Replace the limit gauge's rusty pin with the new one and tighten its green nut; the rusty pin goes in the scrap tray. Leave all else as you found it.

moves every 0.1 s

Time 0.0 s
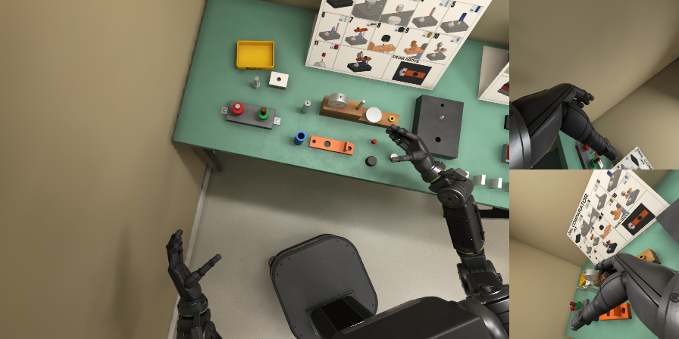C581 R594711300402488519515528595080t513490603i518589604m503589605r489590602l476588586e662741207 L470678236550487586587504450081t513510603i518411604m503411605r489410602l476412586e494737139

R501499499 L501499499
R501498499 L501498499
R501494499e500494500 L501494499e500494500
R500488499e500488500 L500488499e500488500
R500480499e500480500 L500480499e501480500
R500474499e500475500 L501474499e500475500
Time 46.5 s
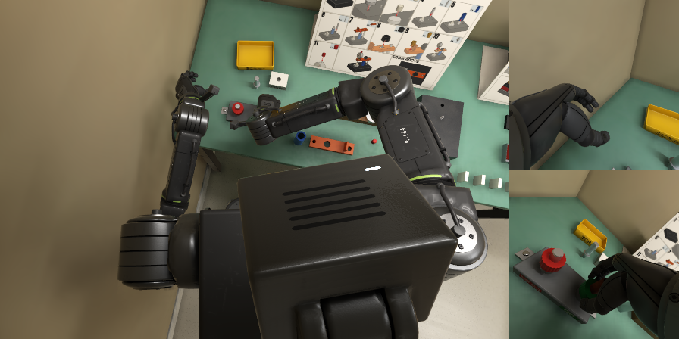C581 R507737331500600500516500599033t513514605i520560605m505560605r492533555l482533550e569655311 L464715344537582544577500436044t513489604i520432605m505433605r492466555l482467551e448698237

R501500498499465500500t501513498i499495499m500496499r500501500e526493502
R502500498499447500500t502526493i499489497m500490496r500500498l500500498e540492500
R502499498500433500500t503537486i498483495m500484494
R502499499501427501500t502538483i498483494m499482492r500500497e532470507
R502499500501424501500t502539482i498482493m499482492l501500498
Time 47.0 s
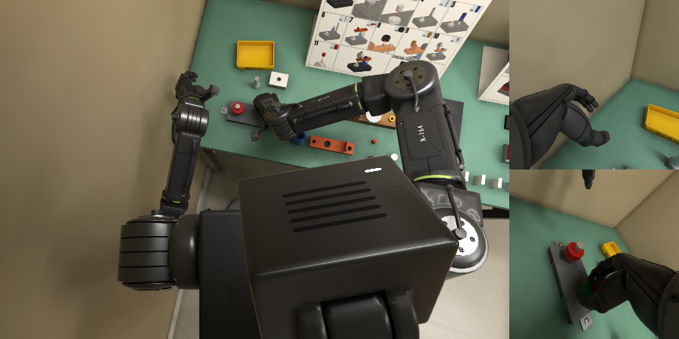C581 R507737330501600500452501588026t516519604i520557605m505559604r492533553l482533548e580650312 L464715344537582544577500436044t513489604i520432605m505433605r492466555l482467551e448698237

R502499500500424501500t500537484i498482494m500482493r500500498
R502498501500424501500t498533487i498484495m501484494r500500498l501501498
R502498501500424501500t497527490i498488496m500488496r500500498l500500498
R502498501500423501500t496520494i498492498m499492498r500500498e459481507
R502498501500423500500t495516496i499495499m500494499r500500498l500500498e465502501
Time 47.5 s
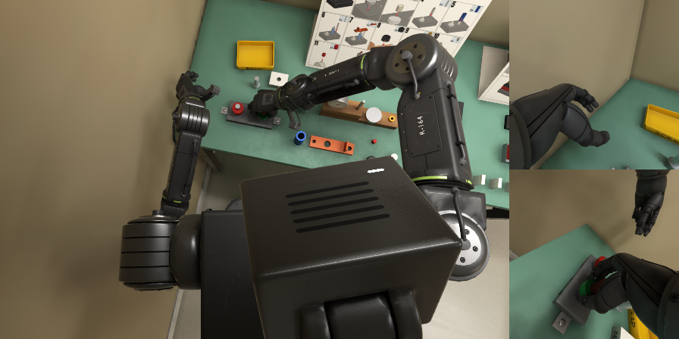C581 R507737330499600501400498504027t516517605i520556605m505558604r492533550l482533545e573635316 L464715344537582544577500436044t513489604i520432605m505433605r492466555l482467551e448698237

R502499501500423499500t494513498i500498500m501497500r500501498e470521495
R503499502501423498500t493511498i500500501m501499500l500501499e469536491
R503500503501424497500t494510498m500500499e461544485
R503500502501428497500i499499499r499502500l500501500e454545481
R504498500500448497500i499496498
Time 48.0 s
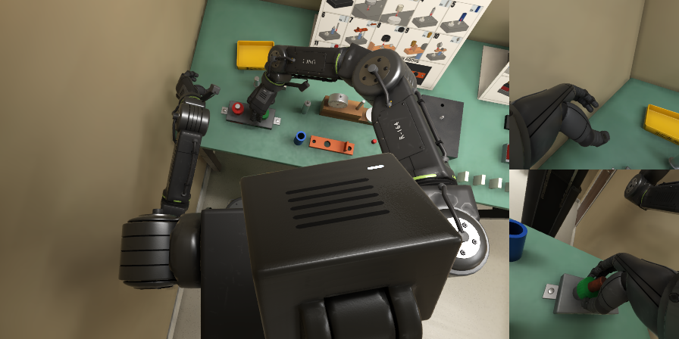C581 R507737330498600501446499416029t510517604i521560606m506559605r492535548l482534544e560647313 L464715344537582544577500436044t513489604i520432605m505433605r492466555l482467551e448698237

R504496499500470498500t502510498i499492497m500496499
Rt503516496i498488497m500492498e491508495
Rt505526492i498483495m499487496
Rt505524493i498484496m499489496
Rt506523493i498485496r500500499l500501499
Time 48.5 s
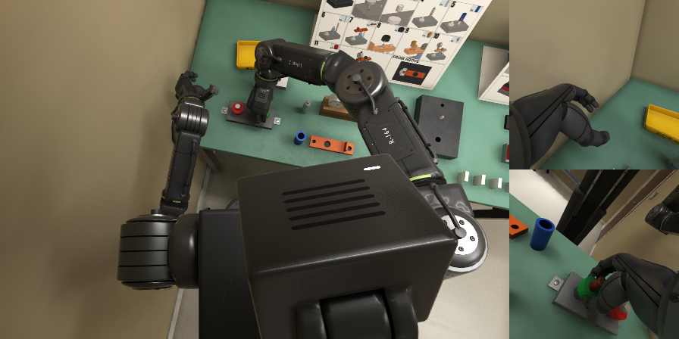C581 R507736330499600500469500405027t509519604i521559605m505558605r491536548l482534544e555651311 L464715344537582544577500436044t513489604i520432605m505433605r492466555l482467551e448698237

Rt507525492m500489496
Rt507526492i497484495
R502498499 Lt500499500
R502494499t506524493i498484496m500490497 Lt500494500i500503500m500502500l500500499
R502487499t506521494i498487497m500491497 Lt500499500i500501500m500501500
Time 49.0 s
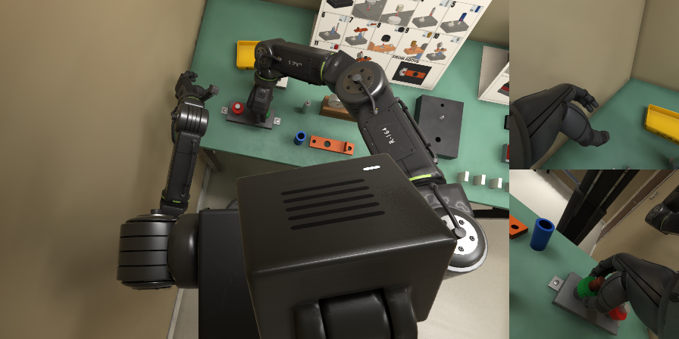C581 R507736330500600500469500405027t511519604i520560605m505558605r491536547l482535543e555651311 L464715344537582544577500436042t513488604i520433605m505433605r492466555l482467550e448698237

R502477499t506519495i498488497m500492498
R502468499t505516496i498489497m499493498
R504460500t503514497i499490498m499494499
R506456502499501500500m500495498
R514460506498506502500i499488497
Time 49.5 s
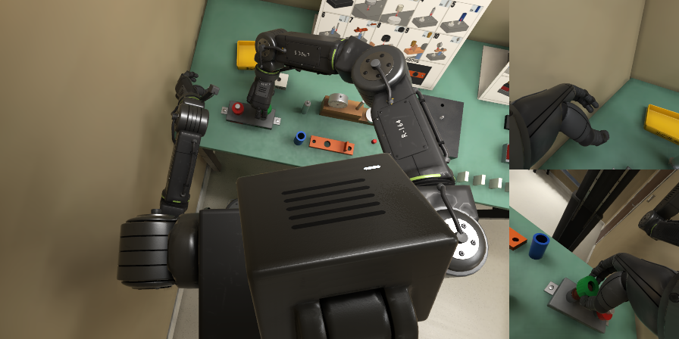C581 R508724331500600501469500405028t514518604i520560606m505557605r491536547l482535543e562641315 L464715344537582544577500436041t513488604i520433605m505434605r492466555l482467550e448698237

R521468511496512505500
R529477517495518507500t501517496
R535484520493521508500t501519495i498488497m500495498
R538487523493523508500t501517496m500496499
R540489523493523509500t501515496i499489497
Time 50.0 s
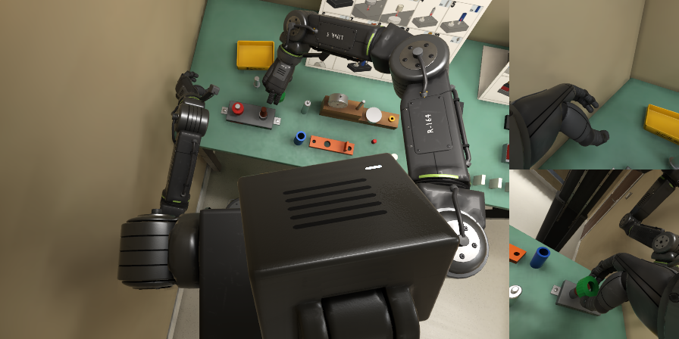C581 R518715337491599495450491414028t514518605i520559605m505557604r491536547l482535543e577637316 L464715344537582544577500436041t513488604i520433605m505434605r492466555l482467550e448698237

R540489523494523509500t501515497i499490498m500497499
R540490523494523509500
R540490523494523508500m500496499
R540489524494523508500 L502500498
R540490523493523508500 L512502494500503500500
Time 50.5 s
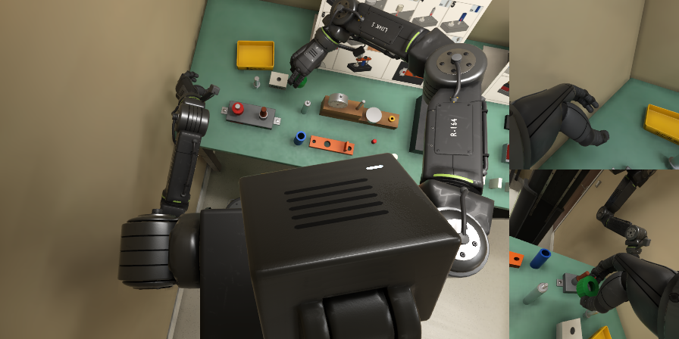C581 R533711347477597491427477435028t514518605i520560606m505558605r491536547l482535543e592639312 L464715344537582544577500436041t513488604i520433605m505434605r492466555l482467550e448698237

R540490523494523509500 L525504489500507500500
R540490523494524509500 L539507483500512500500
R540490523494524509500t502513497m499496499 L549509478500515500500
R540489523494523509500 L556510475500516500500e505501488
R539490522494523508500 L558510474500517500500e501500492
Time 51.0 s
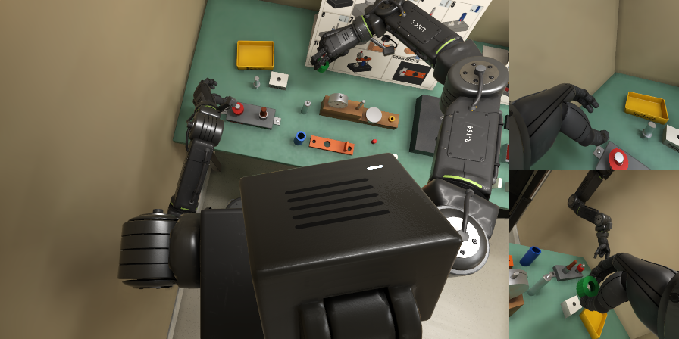C581 R548707356463593492415463463028t514518605i520560606m505557605r491536547l482535543e601642307 L479718338543582539567500426041t513488604i520433605m505434605r492466555l482467550e450698233

R539490522494523508500t502515496i499489497 L558511474500517500500e496500497
R538490522494523508500t502518496i499488497m500495499 L556511476500517500500e497500499
R536491521494522508500t501516496m500496498 L548510478500515499500
R531491518495519507500t501519495i498487496m500495498 L538507482499512499500
R521494512497513505500 L524504488
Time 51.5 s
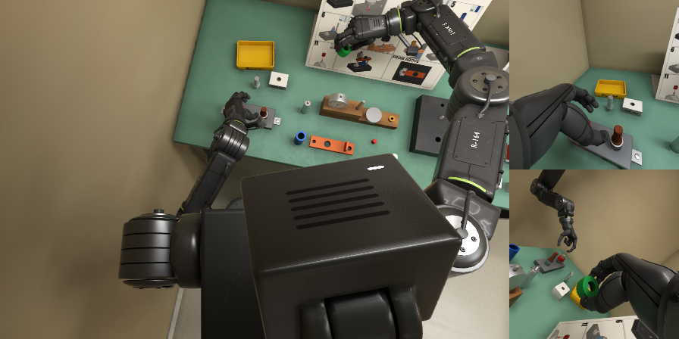C581 R563703366452588498413452493028t514518604i521559606m504557605r491536547l482535543e606645304 L499722329549582529550500413041t513488604i520433605m505434605r492466555l482467550e450698231

R511496505t502519495
Rt502515497i499490497m501497499 L504501497500502500500
Rt502516496i499489497
Rm500496499
hold
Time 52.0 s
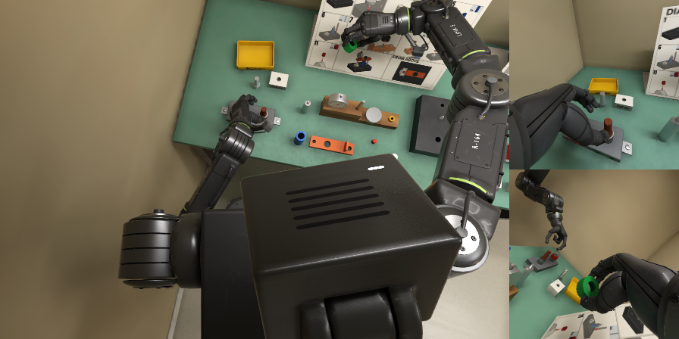C581 R566702367449586499414449499028t513518604i521559605m505557605r491536547l482535543e606645304 L503723327550582527547500412041t513488604i520433605m505434605r492466555l482467550e451698231

hold
hold
R498499498 L499499499
R498499497 L499499498
hold
hold
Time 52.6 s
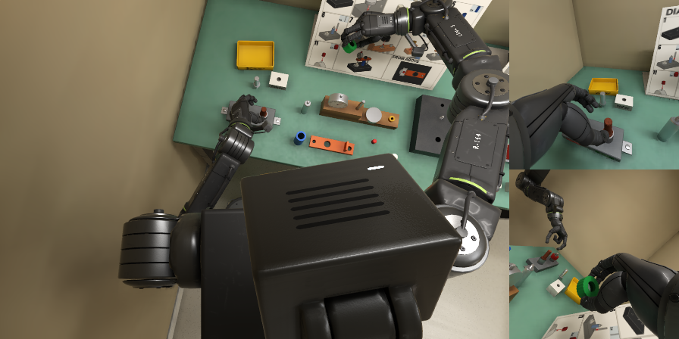C581 R565702367450586500414450499028t513518604i521559605m505557605r491536547l482535543e607645304 L503723327550582527547500412041t513488604i520433605m505434605r492466555l482467550e451698231

hold
L499499499
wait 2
L504508502t500495500i500505500m500504500
L508516504e501501509
L511522506500499499500t500499500i500502500m500501500e500501514
L511522507t501489498i500505499m500505499e500501514
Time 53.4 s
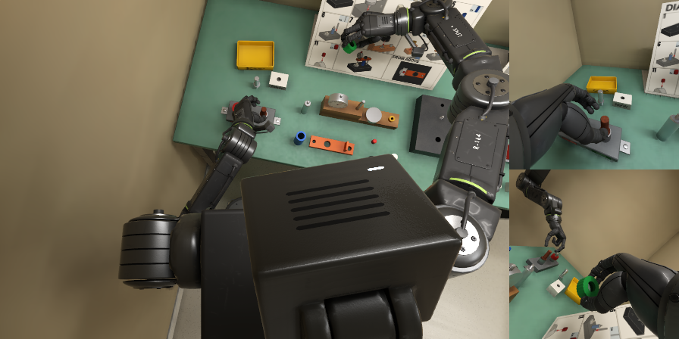C581 R565702367450586500414450499028t513518604i521559605m505557605r491536547l482535543e607645303 L505726328551582527547500412034t513484604i520437605m505437605r492466555l482467550e451699233

L507516504t500499500i500501500m500501500e502501510
L504509502t501490498i500505499m500505499e502500505
Lt499504501i500499501m500499501e501500503
hold
hold
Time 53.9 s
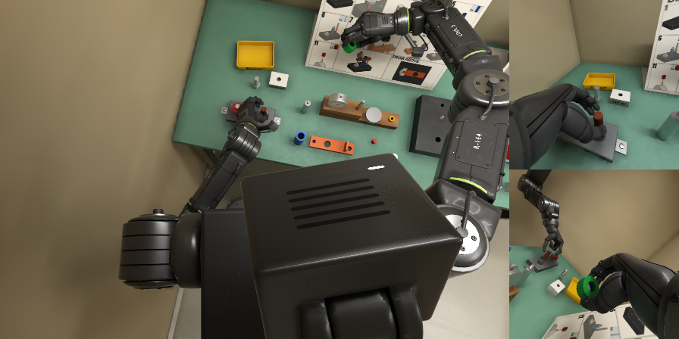C581 R565702367450586500414450499028t513518604i521559605m505557605r491536547l482535543e607645303 L507731330551582527548500412029t513480604i520439605m505439605r492466555l482467550e452699235

hold
Rt503517496i497488497 Lt500497500i500503500m500503500
Lt500495500i500506500m500505500
Lt500495500m500505500
Lt500495500i500506500m500505500
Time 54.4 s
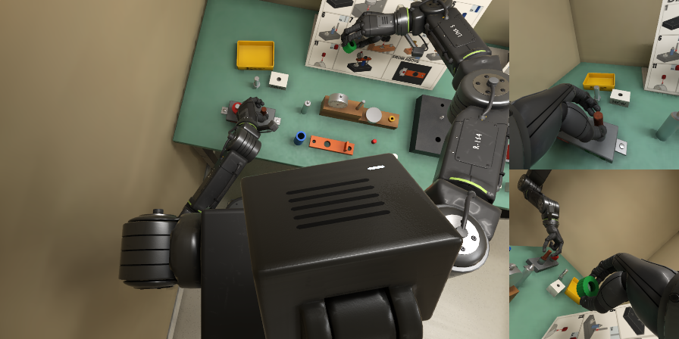C581 R565702367449586499414449499028t514518604i519560605m505557605r491536547l482535543e607645303 L507731330551582527547500412023t513479605i520443606m505442605r492466555l482467550e452699235

Lt500496500i500506500m500505500
Lt500496500i500506500m500505500
Lt500496500i500506500m500505500
Lt500496500i500506500m500505500
Lt500500499i500502500m500505500
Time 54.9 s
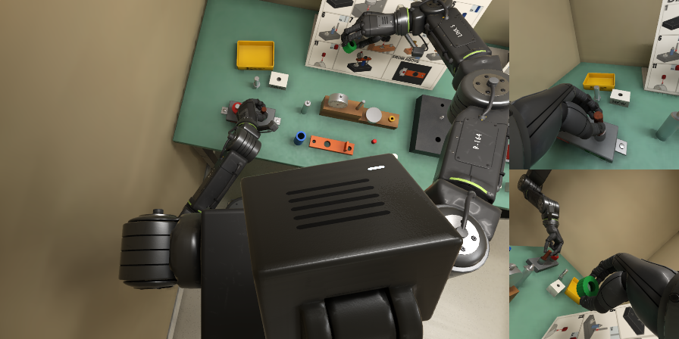C581 R565702367450586500414450499028t514518605i519560605m505557605r491536547l482535543e607645303 L507731330551582527548500412012t513474605i520450606m505449606r492466555l482467550e452699235

Rt500518496i499487497 L499499499t500496499i500504499m500501499
L499497499t501489497i499506498m500504498r500500499l500500499
L499491499t502482494i498509496m499506496r500500497l501500498
L499483499501500501500t502480493i498510496m499508496
Rt502516496i499488497m501496499 L499474499l501500498
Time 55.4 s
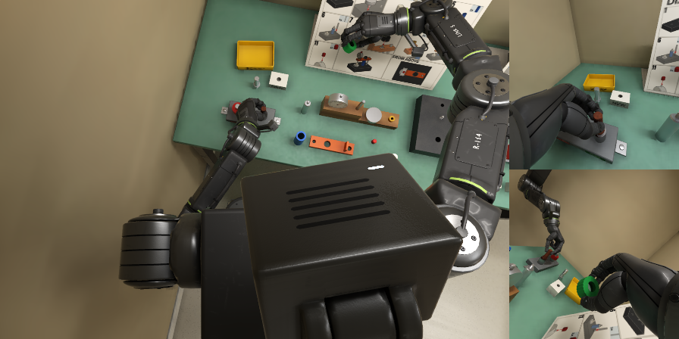C581 R565702367449586499414449499028t513518605i519559605m505557605r491536547l482535543e607645303 L507729330551582527548500412009t512473604i520452606m505451605r492466553l483467548e451699235

L499468501i498511496r500500498l500500498
Rt502514497i499489497m501497499 L500466510500499500500t503482494r500500498e499500520
Rm500497499 L500469523500498499500m500508496r500500498l500500498e496499537
Rt501513497 L500480542500497500500e499497551
Ri499490498 L500493556500496500500r500500498l500499498e499492562
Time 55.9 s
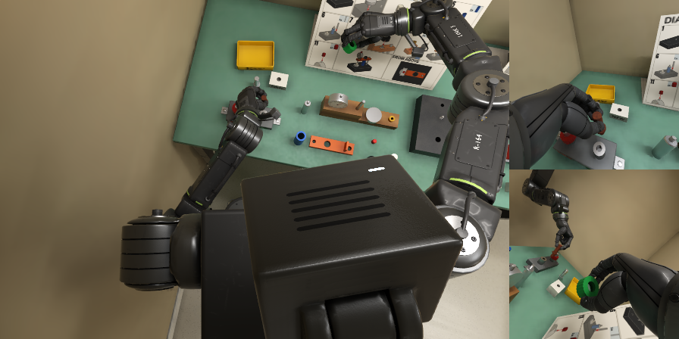C581 R565702367450586500414450499028t513518605i520559605m505558605r491536547l482535543e607645303 L507717336550582528549500413008t512472604i521453606m505450605r492467550l482467546e451699244

L501501566500496500500e500487568
L501505569500495500500e501482570
L500506571500495499500r500499499l500499499e502477570
L499507571500494500500e510475564
L498511569501494500500e520475557
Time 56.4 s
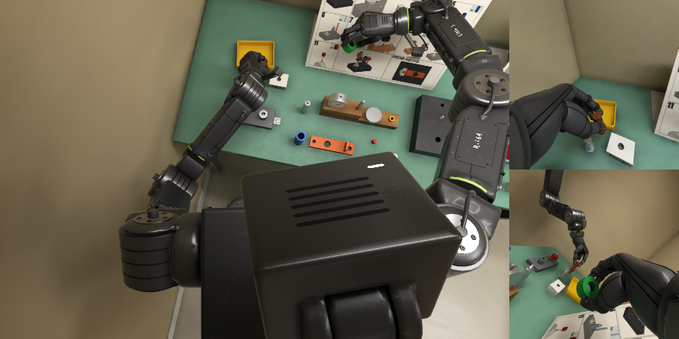C581 R565702367450586500414450499028t513518605i520559606m505558605r491536547l482535543e607645303 L508720363548582531554500416008t512472604i521453606m505450605r492466548l482466544e452692270

L498515566501495500500
L499518554501496500500r499499499l500499499
Rt502513497 L500518541501496500500
L500513524
L499507512
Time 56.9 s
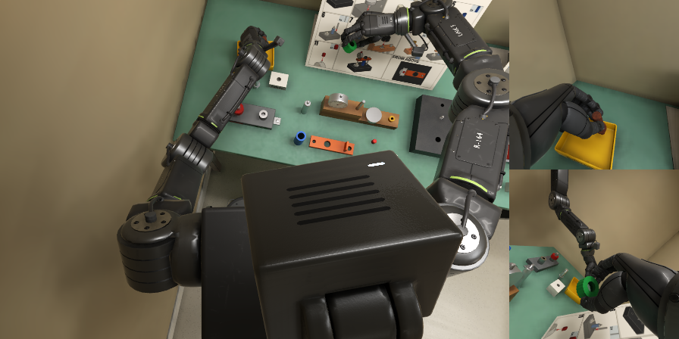C581 R565702367450586500414450499028t513518604i520559606m505557605r491536547l482535543e607645303 L508726384546582534559500419008t512472604i521452606m505450605r491465547l482465543e462684285

Rt502514497
L499500500500500500500
Ri498489497
hold
L499501499
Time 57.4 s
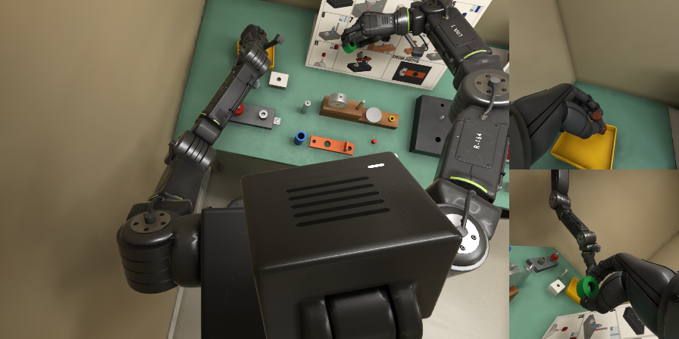C581 R565702367449586500414449499028t513517604i520559605m505557605r491536547l482535543e607645303 L508727385546582534559500420008t512472604i521452606m505450605r491465547l482465543e463684286

Rt503515497 L499508499
L499516500
L499522500
L499524500
L496520497t504483494i497511496r500499499
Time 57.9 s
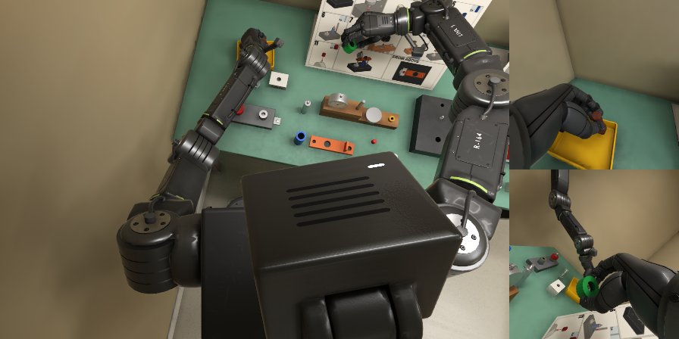C581 R565702367450586500414450499028t514517605i520559605m505557605r491536547l482535543e607645303 L508733386546582534559500420008t512472604i521452606m505450605r491465547l482465543e466683286

L492515494
L488510491
Rt501515497 L485507489
L485508488
L486509489
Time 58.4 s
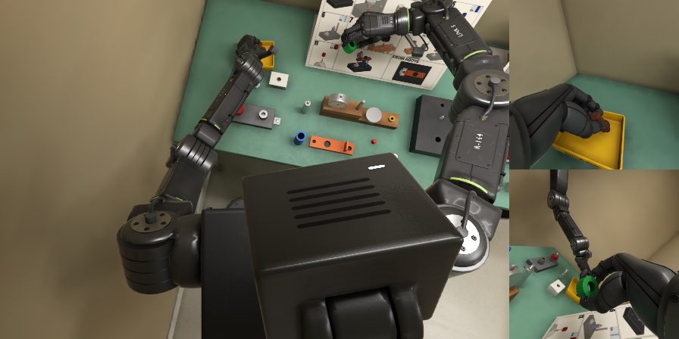C581 R565702367449586500414449499028t514517605i520559605m505557605r491536547l482535543e607645303 L504737383546582535559501420007t514472604i521453606m505451605r491464547l482465543e463685283

L490508492
Lt500484494i497511495m500508497
hold
hold
hold
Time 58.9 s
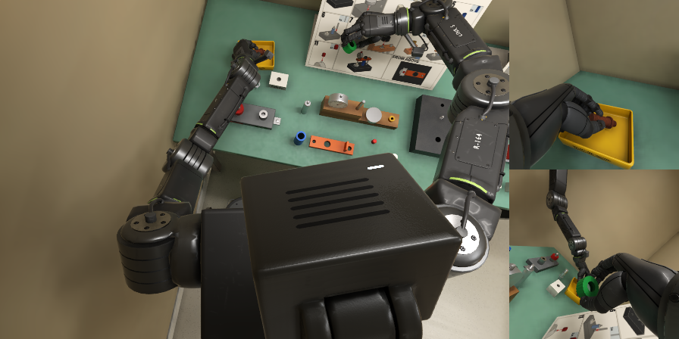C581 R565702367449586500414449499028t514517605i520559605m505557605r491536547l482535543e607645303 L502739381546582534559500420006t514471604i520454605m504450605r491464547l482465543e461686282

hold
Lt500484494i497509496
L500499499t500492497i499504498m500504498
Lt501500500i501500500m500500499
Rt500514497 L500498499t500501500i501499500m500499500
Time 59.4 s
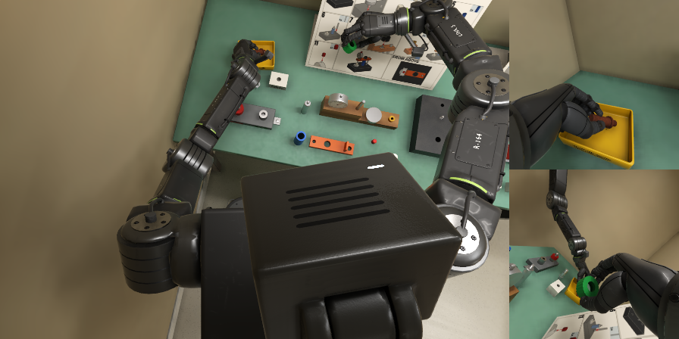C581 R565702367449586500414449499028t514517605i520559605m505557605r491536547l482535543e607645303 L502740381546582534559500420008t514472604i521454605m504450605r491464547l482465543e461686282

L499495499t500501500i500498500m500498500
L499486499500499500500t500502500i500497500m500498500e494498503
L498476497t500503500i500496500m500497500
L497466490500497500500t499509500i500489500m500492500r500500501l500501501
L496462479500496500500t499513500i500484500m500487500r500502505l501502503
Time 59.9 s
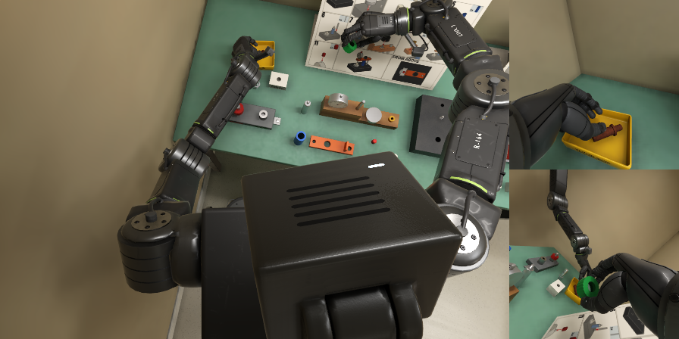C581 R565702367449586499414449499028t513518604i520559605m505557605r491536547l482535543e607645303 L502734381545582535560500420017t514477604i521448605m504445606r491464547l481465543e459687281

L493469463500496500500t499514500i499483500m501486500r500501504l501502505
L491480449500496500500r500501506l500501503
L489493440499496500500e476517456
Rt503514497 L489501439499496500500r500501504l500500501e478515455
L490508446499496500500r500500502e482512460
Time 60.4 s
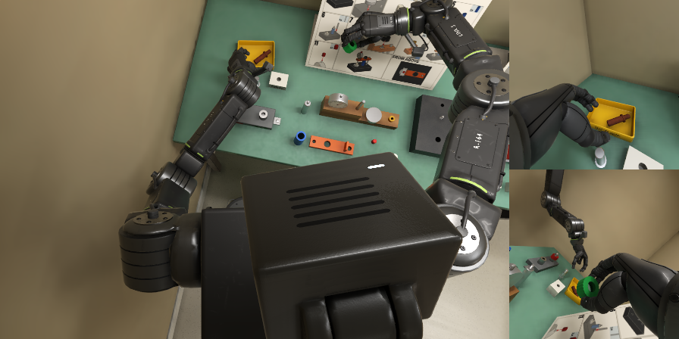C581 R565702367449586499414449499028t513518604i520559605m505557605r491536547l482535543e607645303 L499726363543582537565500424046t513490604i520432605m505431606r491466554l481467547e450693267

L492511458
L495509473r500500501l500500501
R499499499 Ll500500501
Ll500500501
Ll501500501
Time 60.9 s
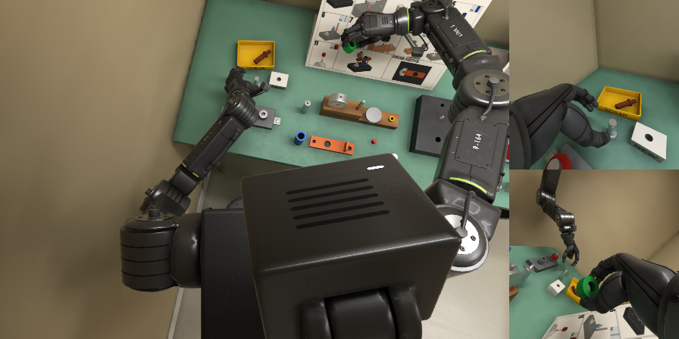C581 R565702367449586499414449499028t514517605i520559605m505557605r491536547l482535543e607645303 L497729353542583538567500426047t513491604i520431605m505431606r492466556l482467548e447695258

hold
hold
L502507501t500495500i500505500m500505499l500500501
L506514503
L509521506t500495500m500505500
L510524508t500497500i500501500m500501500
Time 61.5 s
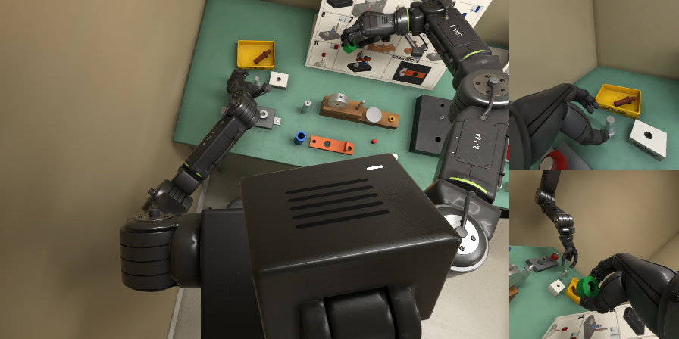C581 R565702367450586500414450499028t514517605i520559605m505557605r491536547l482535543e607645303 L498733353542583538567500426038t513486604i520436605m505436605r492466556l482467550e449696259

L511524509t500491499i500504500m500504500r500500498l500500499
L510522508t500499500i500500501m500501500r500500499l500501500
L507515505t500493499i500504500m500504499r500500499l500500499
Lt500503500i500499500m500499500r500500501l500500501
hold
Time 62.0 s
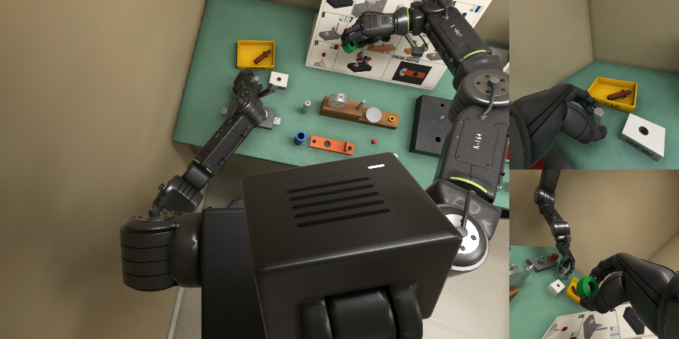C581 R565702367450586500414450499028t514517605i520559605m505557605r491536547l482535543e607645303 L502740357542583538567500426029t513480604i520439605m505439604r492466555l482467549e454696261

hold
Rt501515497 L499500499
hold
Lt500498500i500502500m500502500
Lt500496500i500505500m500504500
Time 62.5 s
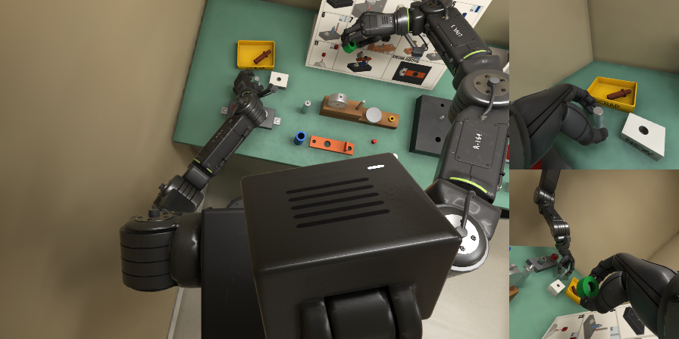C581 R565702367449586500414449499028t513517605i520559605m505557605r491536547l482535543e607645303 L502741357542583538567500426034t513484604i520437605m505437605r492466556l482467550e454696261

Lm500504500
Lt500496500i500505500m500504500
Li500505500m500504500
Lt500497500i500505500m500504500
Lt500497500i500505500m500504500
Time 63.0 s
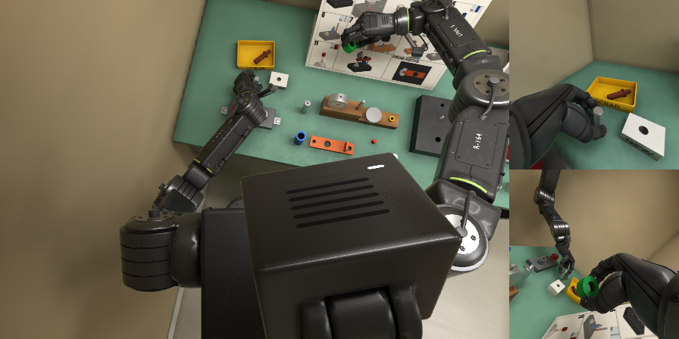C581 R565702367449586500414449499028t513517605i520559605m505557605r491536547l482535543e607645303 L502741357542583538567500426021t513479604i520445605m505444605r492466556l482467550e454696261

Lt500497500i500505500m500504500
Lt500497500i500505500m500504500
Lt500497500i500505500m500504500
Lt499497500i500505500m500504500
Lt499501500i500501500m500504500
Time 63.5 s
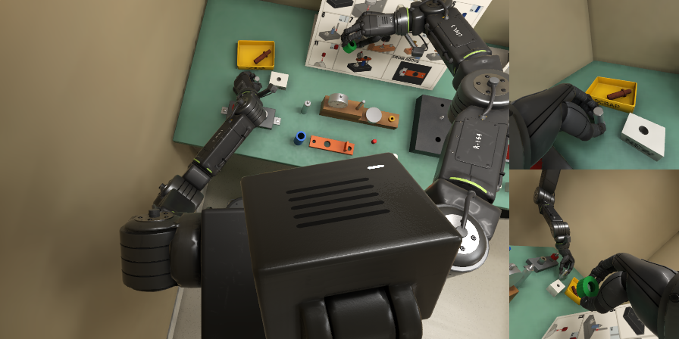C581 R565702367449586500414449499028t513517605i520559605m505557605r491536547l482535543e607645303 L502741357542583538567500426013t513475604i520451606m505450605r492466556l482467550e454696261

Lm500504500
Lt500501500
L499499499t501491498i499505498m500501499r500500499l501500499
L499498499t502484496i498508498m500503498r500500497l501500498
L499495499t501488497i499506498m500502498
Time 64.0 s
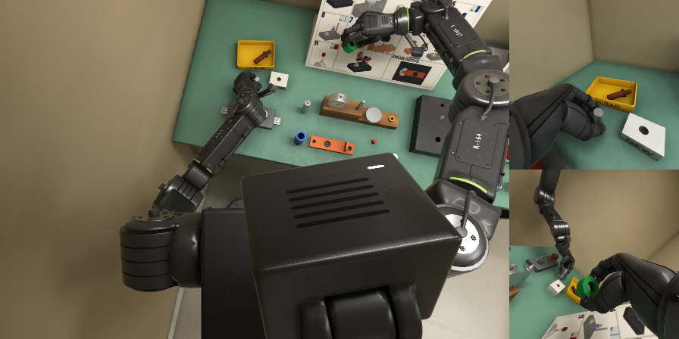C581 R565702367450586500414449499028t513517605i520559605m505557605r491536547l482535543e607645303 L502741357542583538567500426011t513476604i520452605m505452605r492466555l482467550e454696261

L499488499t501488497i499507498m499505498l501500498
L499480499i498509497r500500498l501500498e495498504
L499468499499501501500t502488497m499505498r500500498e492496506
L500457497498503502500t503487496r500500498l500500498e490495509
L502450488497505504500t503485495i498510496m500506497r500500498l500500498e488495506
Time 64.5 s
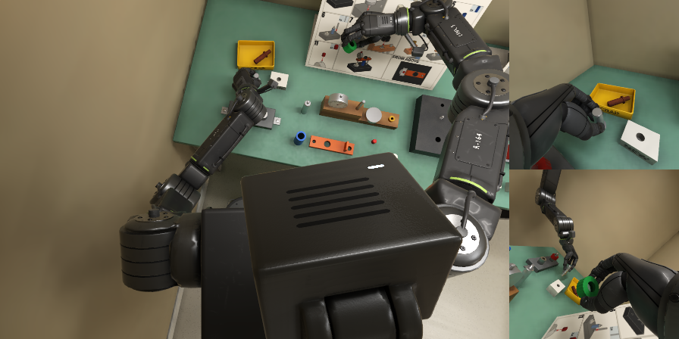C581 R565702367449586500414449499028t513517605i520559605m505557605r491536547l482535543e607645303 L502732357542583537566500425009t512474604i520452606m505452605r492466551l483467546e452695262

L505451474496507506500t503483494r500500498e487497501
L508463457495508507500i498511495r500500498l500500498
L511479444495508507500m500507496r500499498e495507475
L512493439495508506500l500499499e505511461
L511503443496507505500e512512454
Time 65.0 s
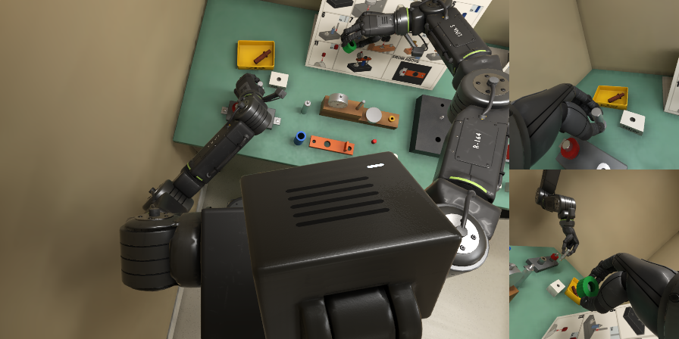C581 R565702367449586499414449499028t513517605i520559605m505557605r491536547l482535543e607645303 L505720341537588528559501419009t512473604i520453605m505452605r492466548l482467544e449696256

L508512457496506504500e512509462
L505518473497504504500m500507497r500499499l500499499e507505475
L502516486498503503500
hold
hold
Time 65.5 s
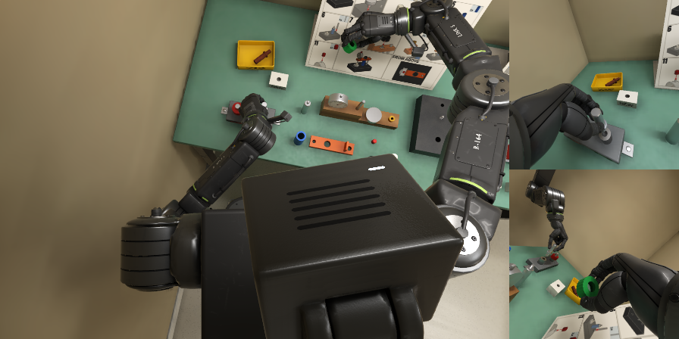C581 R565702367449586500414449499028t513517605i520559605m505557605r491536547l482535543e607645304 L507725330534591523554501416009t512473604i520453605m506452605r492465548l482465543e451698246

hold
hold
hold
L499504499500500498500t504484495r499499499
L499509499
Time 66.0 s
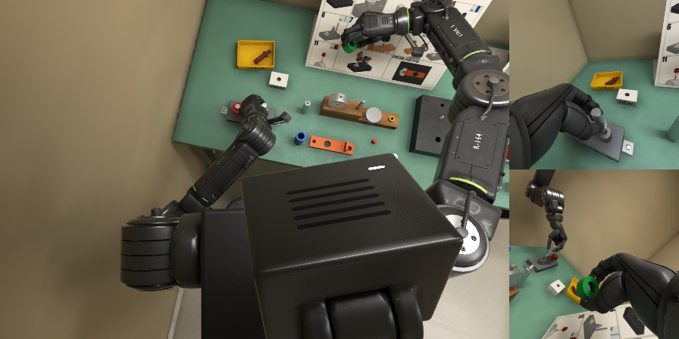C581 R565702367449586500414449499028t513517605i520559605m505557605r491536547l482535543e607645303 L507726330535591522554500416009t512474604i520453605m506452605r492464547l482465543e451698246

L499511499500500498500
L499509499
L499507499
L499507499
hold
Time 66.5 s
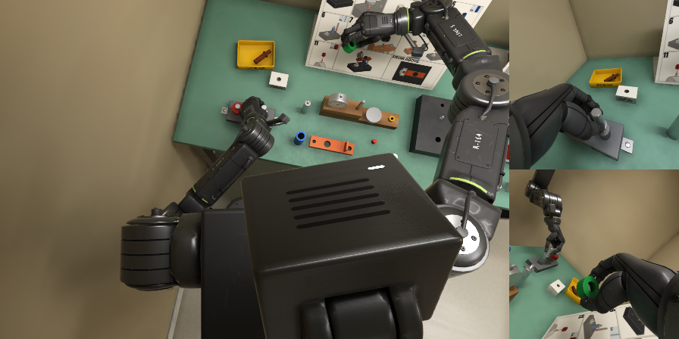C581 R565702367449586500414449499028t513517605i520559605m505557605r491536547l482535543e607645303 L507729330536591522554499416009t512474604i520453605m506452605r491464547l482465543e451698245

hold
Lt505483494
hold
hold
L500503499
